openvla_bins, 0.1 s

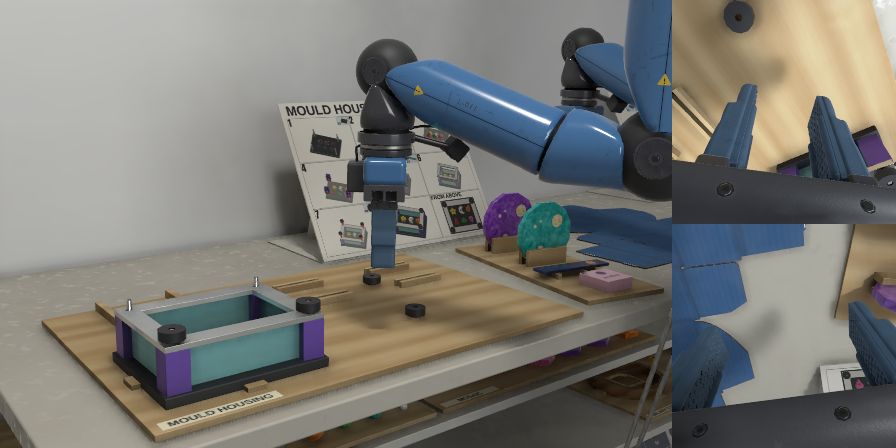R 443 -96 1414, -1 98 21, -77 13 -62, 94. L 59 36 952, -1 98 21, -8 20 -98, 41. Base. Camera 345, 1 -98 -21

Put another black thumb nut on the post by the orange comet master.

128 128 128 128 128 128 255 140 133 142 128 98 121 112 128 128 128
